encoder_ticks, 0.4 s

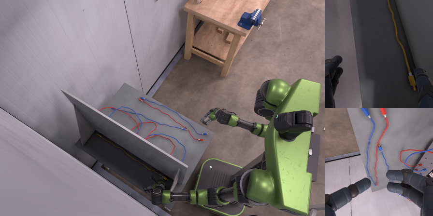R joints -2 -35 135 -32 -79 -63, 358 -255 1064, 57 13 -81, 15 95 26, 24, tips 0 -21 130, 12 20 130, -12 20 131. L joints 18 7 82 40 -97 33, 559 264 953, 48 -13 -87, -47 -87 -14, 126, tips 0 76 146, 12 -73 146, -12 -74 146. Torso joints 828. Base. Camera 369 457 2692, 16 -39 -91, -94 -33 -3
2028,1649,3583,1679,1145,1332,24,0,-21,130,12,20,130,-12,20,131,2256,2128,2977,2508,941,2424,126,0,76,146,12,-73,146,-12,-74,146,828,0,0,2048

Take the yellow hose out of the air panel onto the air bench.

2028,1649,3583,1679,1145,1332,24,0,-22,130,12,20,130,-12,20,131,2268,2153,2853,2540,977,2392,126,0,75,145,12,-74,146,-12,-74,146,828,0,0,2048
